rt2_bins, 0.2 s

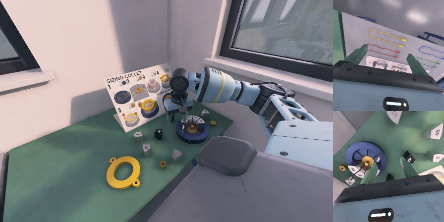R 439 -413 128, 0 -1 -100, 44 90 -1, 64. L 408 581 307, 0 0 -100, 0 100 0, 110. Base. Head -45 38. Camera 158 -61 541, 56 -56 -62, -71 -71 0

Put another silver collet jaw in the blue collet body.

0 136 163 127 128 128 129 106 128 128 128 128 128 128 0 128 128 128 128 128
